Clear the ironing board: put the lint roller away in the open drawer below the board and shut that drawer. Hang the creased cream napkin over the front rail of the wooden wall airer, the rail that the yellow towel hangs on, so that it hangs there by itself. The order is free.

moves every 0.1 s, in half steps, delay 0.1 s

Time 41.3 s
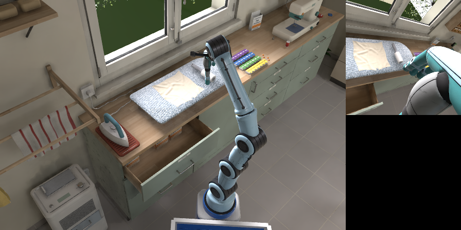C546 R542736553500600500505500600114t518487647i525624648m505625649r485625645l467623622e587767475

hold
R502510513500502500500t500503501i500496501m500496500r500496500l500497501
R505524534500506500500t500507501i500493501m500493500r500493500l500495503
R508544562500512500500t500510501i500491500m500490500r500490500l500493504
R512560585500516500500t500511500i500491500m500490500r500490500
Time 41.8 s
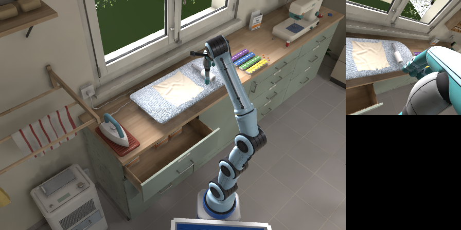C546 R543738556500600500507500600108t518493648i525618650m505619649r485620645l466619624e587767474

R513572600500518500500t500504501i500499500m500499500r500495500l501495502
R514580609500520500500t500518501i500492501m500495500r500496500l500497501
R515582614502520501500t500501500i500497500m500497500
R515582614503522499500m500496500
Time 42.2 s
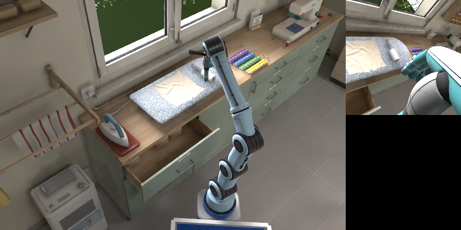C546 R545749571500600499517501599086t518507650i525609650m505612649r485611645l468609629e584767473

R515582614503522499500t500499500i500499500m500497500
R515582614503522499500t501516500i500492501m500495500
R514584615503522499500t500498500i500501500m500499500
R514584615503522499500t500504500i500497500m500499500
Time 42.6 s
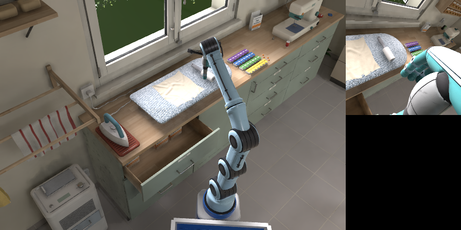C546 R547762590500600499528501596075t518512649i525604650m505607649r485611645l468608629e580766477

R514582615503520499500t499489499i500505499m500503500
R515582614501520498500t500494499
R514582615500520500500
R515582614502522501500
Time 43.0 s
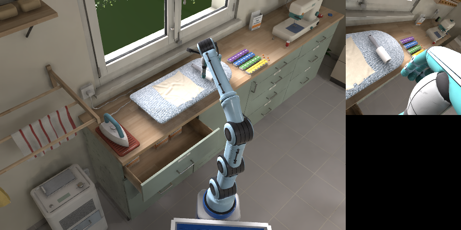C546 R549776609500600499539501592088t518503648i525609649m505609649r485611645l468608629e575765486

R514584615503522499500
R515582614503522499500
R514582615503520499500
R514582615503520499500
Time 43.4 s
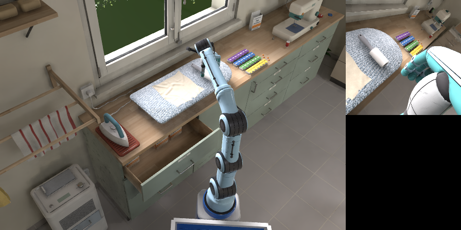C546 R551789627500600499550501587090t518502648i525609649m505610649r485611645l468608629e571766498

R513582613502520501500
R513584613500522500500
R515582614500522500500
R515582614501522498500
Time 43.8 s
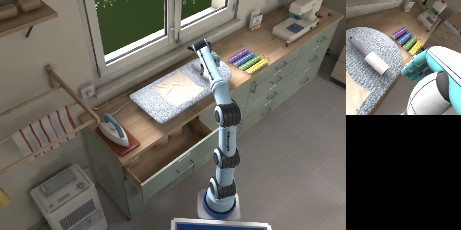C546 R554802646500600499560501580090t518502648i525609649m505610649r485611645l468608629e567768514

R515582614503520499500
R515582614503520499500
R515582614502518501500
R515582614502516501500
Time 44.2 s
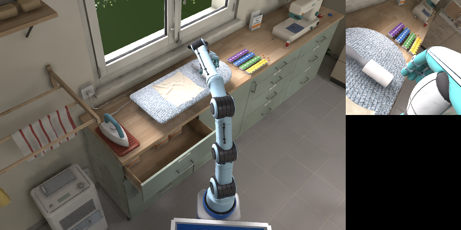C546 R556816665500600500569501573090t518502648i525609649m505610649r485611645l468608629e563774533

R515580614503512499500
R515578614501508498500
R514572605
R512562591
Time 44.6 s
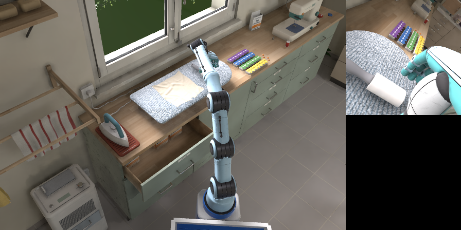C546 R558829683500600499574500568090t518502648i525609649m505610649r485611645l468608629e561783551

R509542565502502501500
R504522536
hold
hold
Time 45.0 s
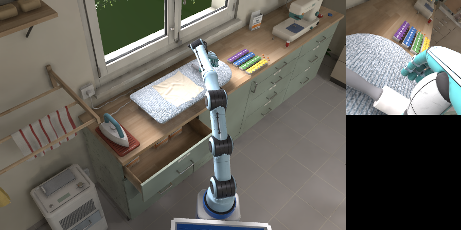C546 R560836693500600499574501567090t518502648i525609649m505610649r485611645l468608629e560791564

R500500500
hold
R500506500t500501500i500498500m500498500r500498500l500497501
R500532500t500504500i500496500m500495500r500495500l500495501
R500558500i500496500r500495500
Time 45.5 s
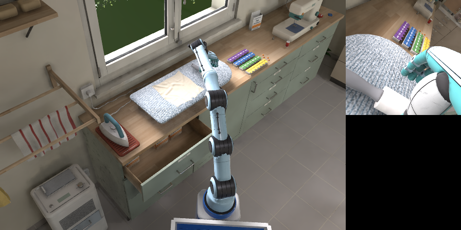C546 R560836694500600500574500567088t518502648i525608649m505609649r485609645l468605630e560791564

R500568500500498500500t500504500i500495500m500495500r500495500
R500560500t500504500i500495500m500495500r500495500
R500546500i500495500m500495500r500495500
R500534500t500504500i500495500m500495500r500495500l498508498
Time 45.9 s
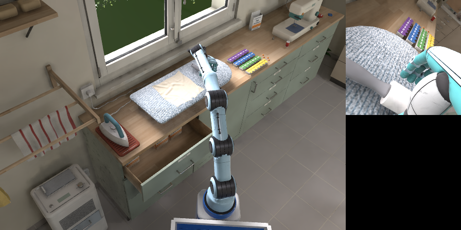C546 R560846694500600500574500568077t518507648i525602649m505602649r485603645l469599632e560791563

R500524500t500504500i500495500m500495500r500495500
Rt500504500i500495500m500495500r500495500l499507498
Rt500504500i500495500m500495500r500495500
Rt500504500i500495500m500495500r500495500
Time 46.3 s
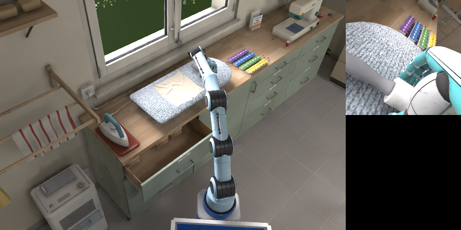C546 R560850694500600500574500568066t518512648i525596649m505596649r485596645l467607630e560791563

Rt500504500i500495500m500495500r500495500
Rt500504500i500495500m500495500r500495500
Rt500504500i500495500m500495500r500495500
Rt500504500i500495500m500495500r500495500
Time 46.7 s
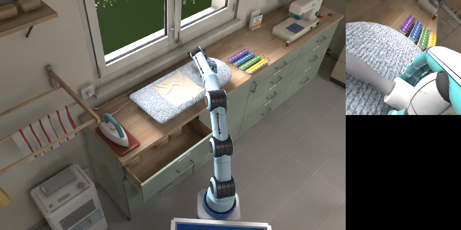C546 R560850694500600500574500568055t518516648i525589649m505589649r485590645l467607630e560791563

Rt500504500i500495500m500495500r500495500
Rt500504500i500494500m500495500r500495500
Rt500507499i500496499m500498499r500495500
Rt501523495i500490497m500496498l500499500
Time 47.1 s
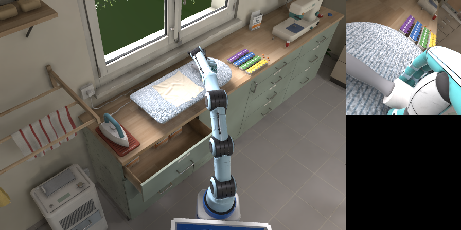C546 R560850694500600500574500568048t518518648i525585650m505585649r485584645l467607630e560791563

Rt503537490i500483495m500492497r500496499
Rt502539489i499481495m500491497r500494498
Rt502538489i499478495m500488497
Ri499478494
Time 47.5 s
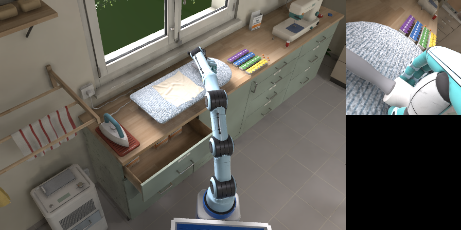C546 R560850694500600500574500568045t519522648i525585649m505585649r485584645l468602631e560791563

Rt501538489r501495499
Rl499504499
hold
R501492498
R498470495500498500500
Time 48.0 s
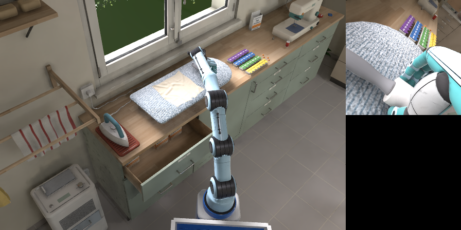C546 R559850694500600500574500568045t520522648i524585649m504584649r485583645l468604631e560791563

R490446486500494500500
R477426469500482500500
R465422449500472500500t500538488
R453444430500462500500
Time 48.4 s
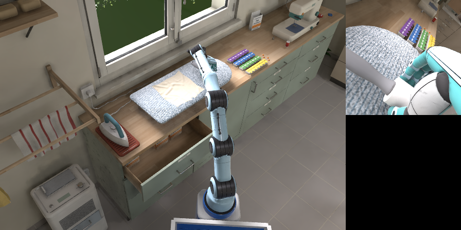C546 R558843692500600500571500570045t520522648i524585649m504584649r485583645l467605630e560789561

R445468417498458499500
R440490411498454499500
R438496410497452501500t499538489i500478494
R438498410497452501500
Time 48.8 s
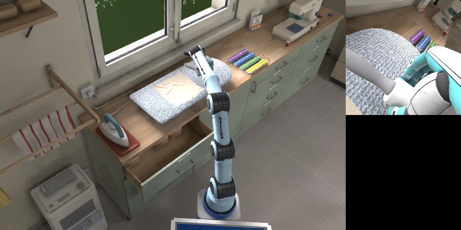C546 R550837680501600499554500584045t519522648i524585649m504584649r485583645l467605630e561780546

R437500410497452501500
R437498408497452501500
R439498408497452503500
R438498410495452502500
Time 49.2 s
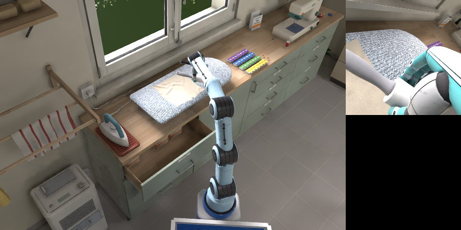C546 R540837665501600499529501596045t519522648i525585649m504584649r485584645l467605630e563774530

R438498410495452502500
R438498410497452501500
R440498406497450501500
R447498403497450501500
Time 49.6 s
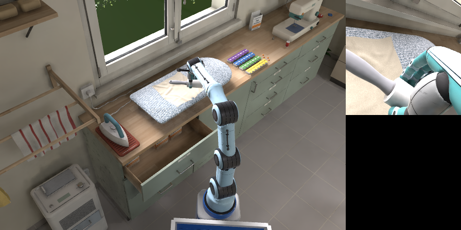C546 R530837650501600497502503600045t518522648i525585649m504584649r485584645l467605630e565770518

R458500396496452501500
R472500388495452502500
R488500379494452500500
R508498371494454500500
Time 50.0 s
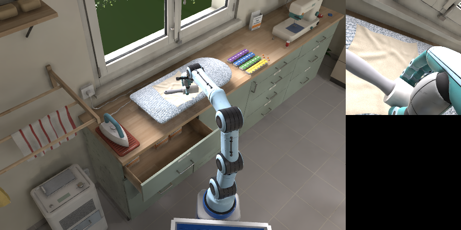C546 R522837633503600496475504597045t518522648i525585649m504584649r485584645l467605630e569768505

R522498368494458500500
R536502368494462500500
R546510372494464500500
R550528378494466498500
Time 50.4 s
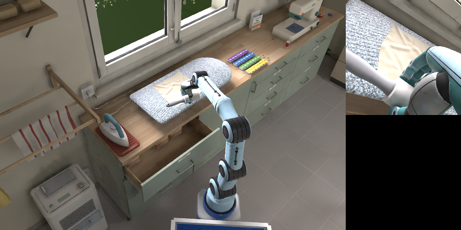C546 R525837612505600495452507587045t518522648i525585649m504584649r485584645l467605630e575767488

R548550388494470498500
R539578408494476498500t499538489r500494498
R531604430494482498500e503504461
R520622456496488499500e499500491
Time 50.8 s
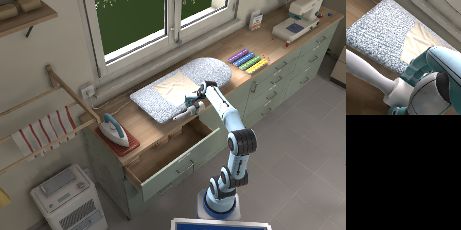C546 R533844594507600494437509577045t518522648i525585649m504584649r485584645l467605630e578769472

R511632476
R506636489
R502638494
R503640499
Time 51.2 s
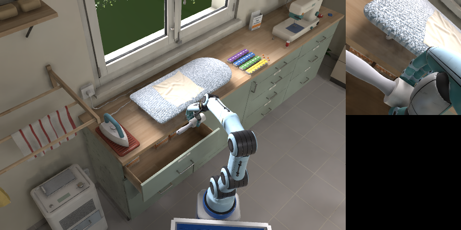C546 R535865588507599493433510574045t518522648i525584649m504584649r485584644l467605630e578769473

R501638498
R500638500
R501638498
R502638501
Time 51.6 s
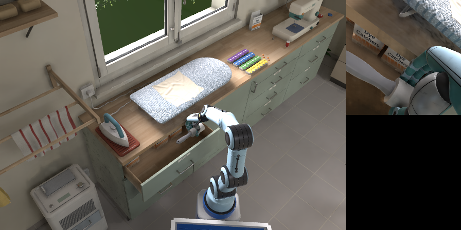C546 R535887588507599492433511574045t518522648i525584649m504584649r485584644l467605630e575770483

R503634499
R502618501
R500594500
R500560500
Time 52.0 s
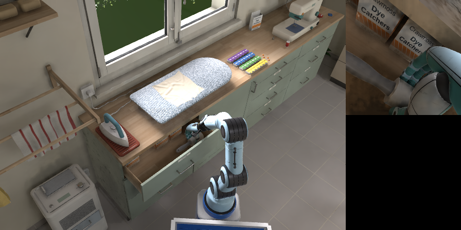C546 R535909588508599492433511574045t518522648i525584649m504584649r485584644l467605630e572774496

hold
hold
hold
hold
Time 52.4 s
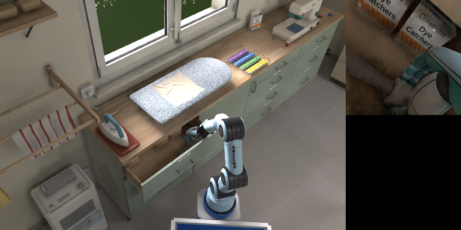C546 R535917588508599493433511574045t518522648i525584649m504584649r485584644l467605630e572778500

R500500500
R500504500
R500506500
R500510500
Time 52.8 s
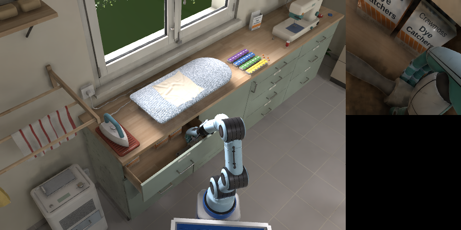C546 R535918588508599493433510574045t518522648i525584649m504584649r485584644l467605630e572778500

R500510500
R500512500
R500510500
R500498500
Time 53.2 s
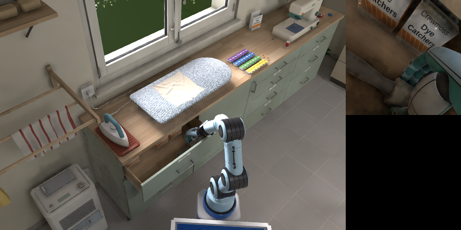C546 R535919588507599493433510574045t517522648i525584649m504584649r485584644l467605630e571779500

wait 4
R500500500
Rt499528494i500485497m501492498r500496499
Rt500508499i500496499m500498499r500499500
Rt500499500i500501500m500501500r500501500
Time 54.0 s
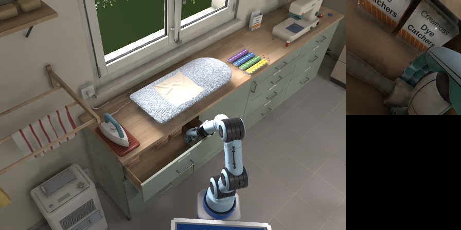C546 R535919588507599493433510574045t517521648i525584649m505584649r485584644l467605630e571779500

hold
Ri500501500m500501500r500501500l500502499
Rt500500499i500501500m500501500r500501500
Rt500498500i500503500m500503500r500503500l500504499
Rt500495500i500508500m500507500r500507500l500508497
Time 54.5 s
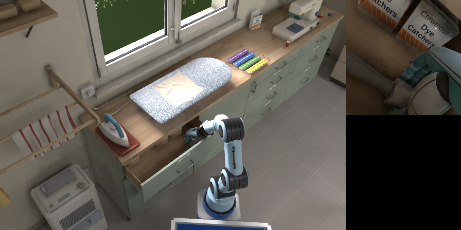C546 R535919588508599493433510574050t517519648i525586649m504586649r485586645l468604631e571779500

R500498500t500493500i500510500m500510500r500508500l499513495
Rt500497500r500508500l500505498
Rr500506500l500503499
Rl499504498
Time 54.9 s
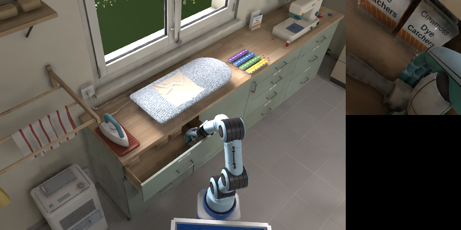C546 R535919588508599493433510574065t517513648i525596649m504596649r485594645l468612628e571779500

Rl499503499
Rt500501500l499503499
R500494500l500502499
R500472500l500501500
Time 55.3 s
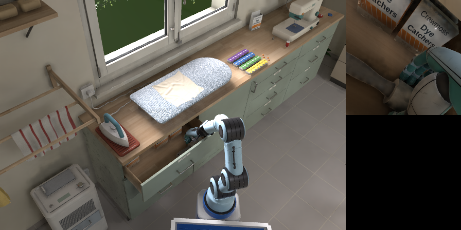C546 R535919588508599493433510574065t517514648i525597649m504597649r485598645l467613628e571779500

R500442500l500499501
R500408500l500498501
R500382500l500497501
R502368501
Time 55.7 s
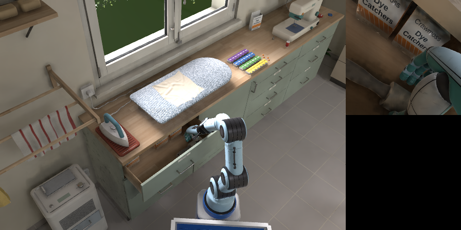C546 R535911588507600493433510574065t517514648i525597649m504597649r485598645l467612628e572775496

R505362498497500501500l500497501
R515362493499500502500
R533368484501502503500l500497501
R562388469504504506500
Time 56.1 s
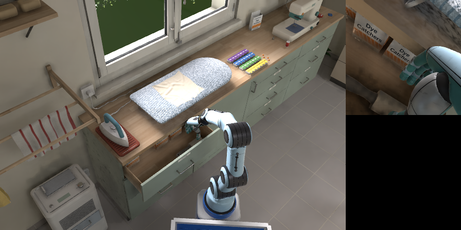C546 R536889588506600493433509574065t517514648i525597649m504597649r485598645l467609629e575770483

R588414455507506509500l500497501
R611446444511506510500
R621472439513506511500l500497500
R621494439513506511500
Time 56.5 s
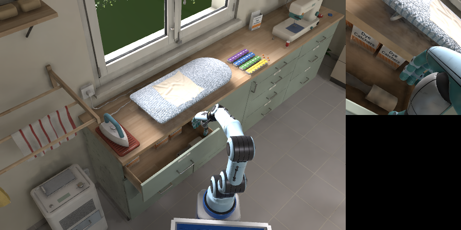C546 R548874582502600498435503576065t517514648i525597649m504597649r485598645l467606630e575772464

R616508442514506509500l500498500
R609534445512508508500l500498500
R600562451510506508500l500497500
R577596462507506505500
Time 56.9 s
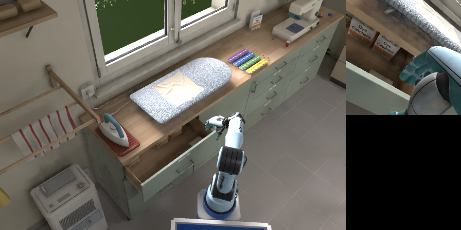C546 R567874573495600506438492578065t517514648i525597649m504597649r485598645l467603630e562776453

R551618476
R527634489502502501500
R512638496e546500591
R503628499e550504586
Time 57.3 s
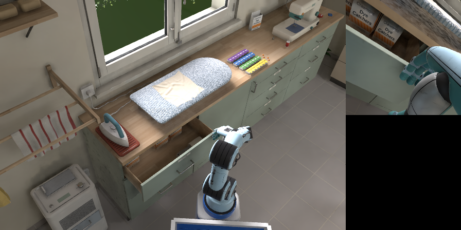C546 R577891568492599510440487579065t517514648i525597649m504597649r485598645l467600630e559777464

R499608497e544508573
R498574499
hold
R500514500
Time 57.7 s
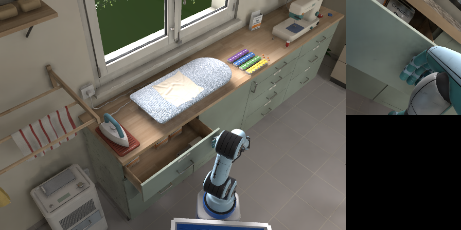C546 R577909568492599509440488579065t517514648i525597649m504597649r485598645l467600630e566777477

hold
hold
R487500512502502501500
R475500527506504502500
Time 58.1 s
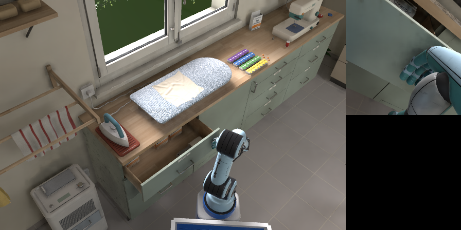C546 R577911568492599510440488579065t517514648i525597649m504597649r485598645l467600630e567778478

R462500542509504503500
R455500550511506506500
R450498557514508507500m500503500
R447500560518510510500m500504500
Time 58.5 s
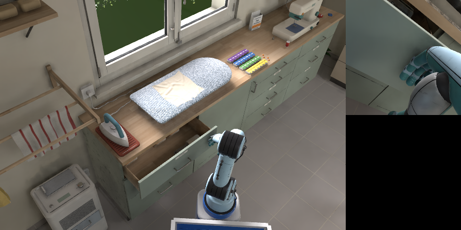C546 R571911575490599514442483580063t517514648i525597649m505594649r485598645l467600630e568779478

R444498561521510512500m500505500
R443500560521510512500
R442500562521510512500m500505499
R442500562521510512500m500505499e513542507
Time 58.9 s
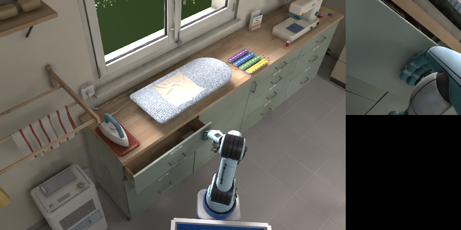C546 R562911585485596525449471581064t517514648i525597649m505596649r485598645l467600630e570784478

R442500562523510512500
R443500560523508512500
R443500560523508512500m501506501
R444500561521508512500m501507501
